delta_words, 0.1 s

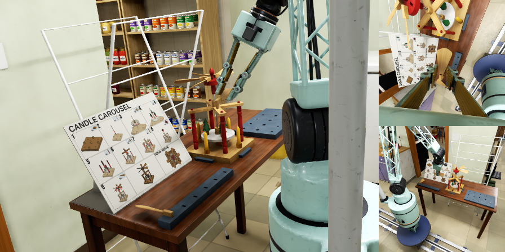R 89 284 1184, -51 86 0, 77 46 -45, 29. Base. Camera 579, -3 31 95, 99 11 0

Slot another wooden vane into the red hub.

R right 24 up 15 away 24 tipaway 1 cw 9 tipright 1 close 29 B500500500
